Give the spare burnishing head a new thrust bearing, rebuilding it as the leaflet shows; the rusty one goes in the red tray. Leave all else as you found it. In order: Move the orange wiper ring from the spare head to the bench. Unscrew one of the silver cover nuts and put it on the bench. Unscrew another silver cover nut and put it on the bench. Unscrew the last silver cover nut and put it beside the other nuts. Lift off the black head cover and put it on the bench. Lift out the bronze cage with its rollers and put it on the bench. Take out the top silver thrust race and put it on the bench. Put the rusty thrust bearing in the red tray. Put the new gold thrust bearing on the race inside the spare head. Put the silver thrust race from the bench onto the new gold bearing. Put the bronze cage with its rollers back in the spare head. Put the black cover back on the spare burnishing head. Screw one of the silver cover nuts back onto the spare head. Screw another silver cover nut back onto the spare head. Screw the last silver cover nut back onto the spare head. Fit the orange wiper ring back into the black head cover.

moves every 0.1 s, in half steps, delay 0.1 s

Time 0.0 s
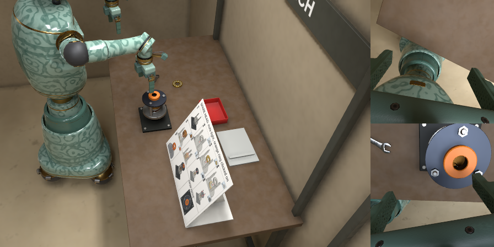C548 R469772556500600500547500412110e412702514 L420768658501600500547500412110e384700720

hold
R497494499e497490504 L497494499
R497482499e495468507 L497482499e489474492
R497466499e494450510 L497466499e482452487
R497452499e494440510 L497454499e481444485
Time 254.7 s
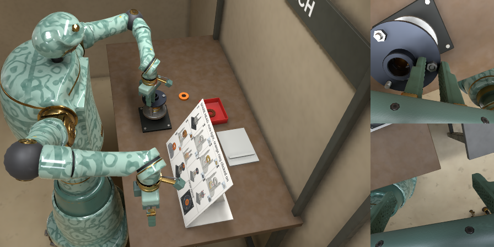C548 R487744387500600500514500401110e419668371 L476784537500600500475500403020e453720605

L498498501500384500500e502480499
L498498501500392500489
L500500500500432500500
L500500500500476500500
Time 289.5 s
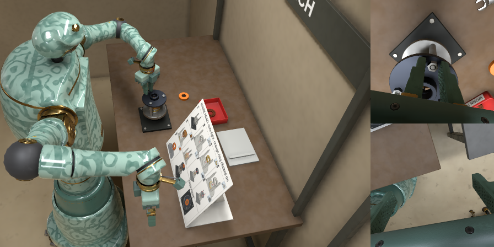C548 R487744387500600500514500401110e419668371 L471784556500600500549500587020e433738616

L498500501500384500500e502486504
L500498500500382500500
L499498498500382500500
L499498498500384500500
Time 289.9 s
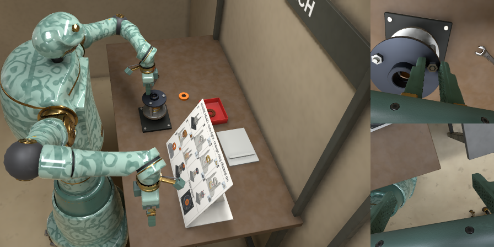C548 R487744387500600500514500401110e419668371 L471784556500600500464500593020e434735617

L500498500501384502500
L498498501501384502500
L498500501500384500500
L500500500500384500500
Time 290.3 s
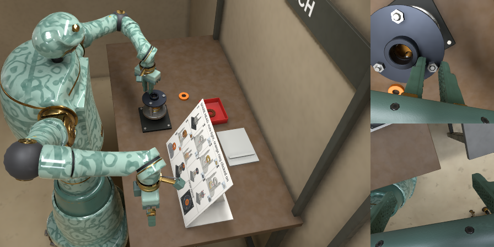C548 R487744387500600500514500401110e419668371 L471784556500600500406500533020e435730618

L500498500500382500500
L500498500500382500500
L498498501501384502500e504490498
L498498501501384502500
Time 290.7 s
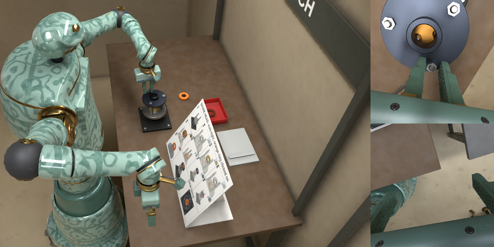C548 R487744387500600500514500401110e419668371 L471784556501600500414500449020e435727618

L499500498500382500500
L499500498500382500500
L500498500500384500500
L500498500500384500500
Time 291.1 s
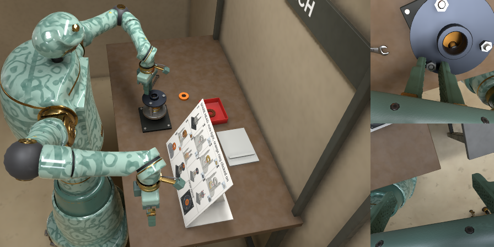C548 R487744387500600500514500401110e419668371 L471784555500600500484500401020e436723618

L498498501500384500500
L498498501500384500500
L500498500500400500489
L500500500500446500500
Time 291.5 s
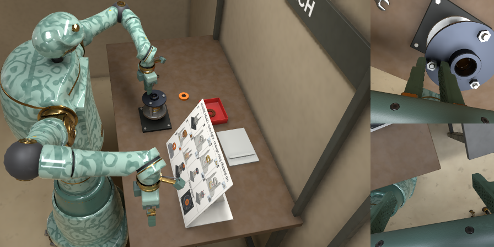C548 R487744387500600500514500401110e419668371 L471784556500600500564500423020e436720618

L500500500500484500500
hold
L499500498500518500500
L499500498500564500497
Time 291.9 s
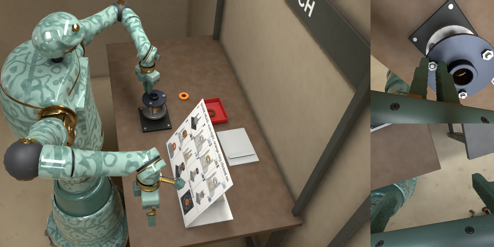C548 R487744387500600500514500401110e419668371 L471784556500600500574500433012e437719618

L499500498500602500497
L499500498500616500505
L499500498498618501500
L501500497498618501500
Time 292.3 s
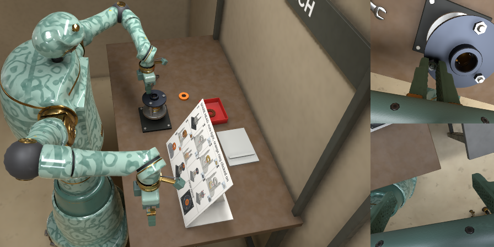C548 R487744387500600500514500401110e419668371 L471784556500600500511500401012e436722618

L501500497500618500500
L501500497499620498500
L501500497497620499500
L501500497498618501500e496526497
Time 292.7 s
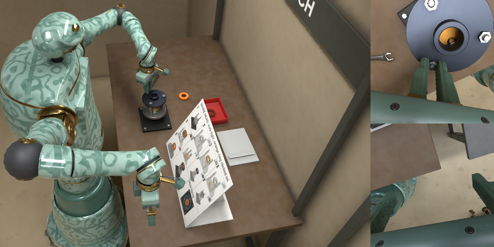C548 R487744387500600500514500401110e419668371 L471784556500600500431500428012e435726618

L500500496500618500500
L500500496499618498500
L500500496497620499500
L498500496497620499500
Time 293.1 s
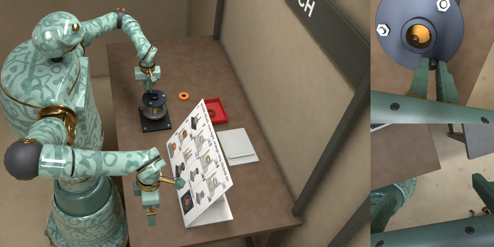C548 R487744387500600500514500401110e419668371 L471784556500600501400500506012e435730618

L498500496498618501500
L498500496498618501500
L498500496497618499500
L498500496497618499500
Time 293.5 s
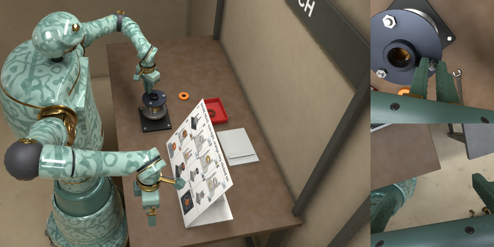C548 R487744387500600500514500401110e419668371 L471784556500600500441500581012e434734617

L498500496500620500500
L498500496500620500500
L498500496498618501500e495530494
L497500499498618501500
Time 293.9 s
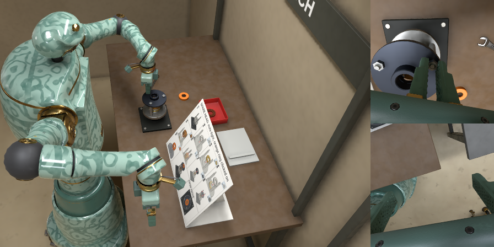C548 R487744387500600500514500401110e419668371 L471784556500600501524499597012e434738616

L497500499497618499500
L497500499497618499500
L499500498500598500500
L499500498500554500500
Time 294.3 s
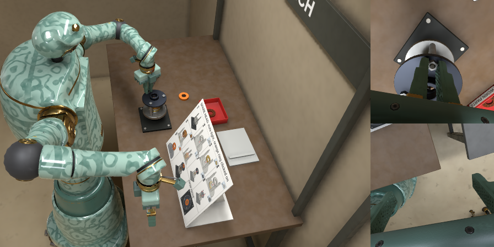C548 R487744387500600500514500401110e419668371 L471784556500600500589500545012e433743615

hold
hold
L498500501500500500515
L500500500500500500508
